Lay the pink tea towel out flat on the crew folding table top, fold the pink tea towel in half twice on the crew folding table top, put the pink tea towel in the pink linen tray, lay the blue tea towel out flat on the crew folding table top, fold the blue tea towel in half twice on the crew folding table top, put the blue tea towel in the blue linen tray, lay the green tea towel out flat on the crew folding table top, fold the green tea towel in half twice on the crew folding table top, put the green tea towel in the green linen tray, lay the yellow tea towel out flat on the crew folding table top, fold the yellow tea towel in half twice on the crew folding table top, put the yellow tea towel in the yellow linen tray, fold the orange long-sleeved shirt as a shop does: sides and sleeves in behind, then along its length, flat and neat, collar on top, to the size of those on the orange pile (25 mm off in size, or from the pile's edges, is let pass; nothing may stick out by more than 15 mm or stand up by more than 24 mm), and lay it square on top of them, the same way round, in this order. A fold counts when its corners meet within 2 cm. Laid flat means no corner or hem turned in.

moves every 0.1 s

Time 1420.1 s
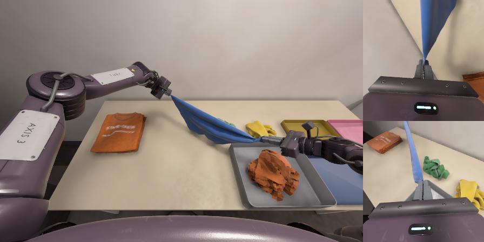C550 R594626333444559558572500570002e630536230 L481626413534580550442560444002e429547310 E500550

R490518484498502498500 L488518484499499501500
R489518484498502498500 L489519484499499501500
R489517485498501498500 L489518484499499501500
R488518485497501498500 L488518484498498501500
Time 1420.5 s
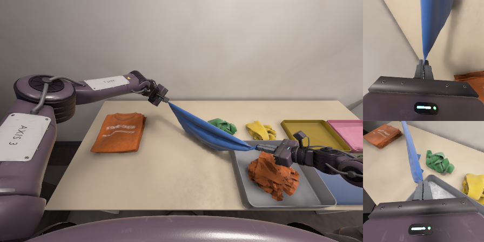C550 R589634326447563557573500568002e630536231 L476635406531581550442557442002e423549309 E500550

R489518485497502497500 L488517484498498502500
R489518484498502497500 L489518483
R489519484498501498500 L488519483498499501500
R488520483497501498500 L487520483497499501500
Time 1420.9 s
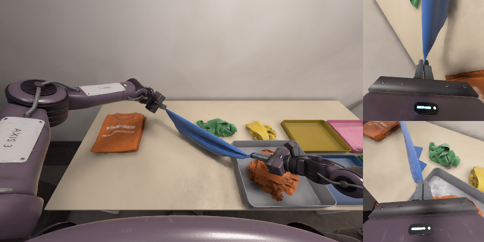C550 R585642320450566556574500567002e630538232 L472641400528583548443555439002e418550308 E500550

R487520482497502497500 L487521483497499502500
R486520481497502497500 L487521482497499502500
R486520480497502497500 L486519481497499502500
R486519480497502497500 L485519480496499501500e493501497
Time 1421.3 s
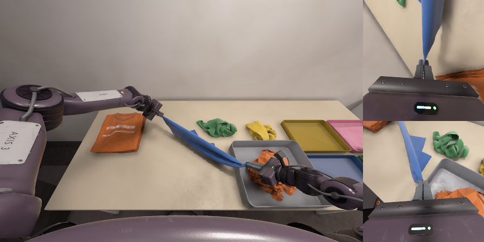C550 R579651311455572553576500564002e631540234 L465651392525586544442550435002e414553306 E500550

R486519480497502497500 L485520480496499501500e494501497
R485520480496502497500 L486520481496499502500
R486520481497502497500 L486521481496498502500
R487520481497502497500 L486522480496498502500e491512495
